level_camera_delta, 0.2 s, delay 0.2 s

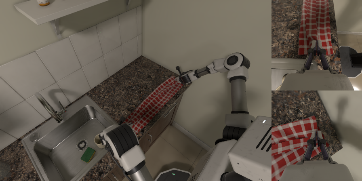R 337 878 863, -5 73 68, 90 -27 35, 3. L -67 871 427, 55 58 60, 73 0 -68, 2. Camera 1835, -3 76 64, 100 3 0

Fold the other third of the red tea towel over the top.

R500500500500500500502 L505498495501502500498
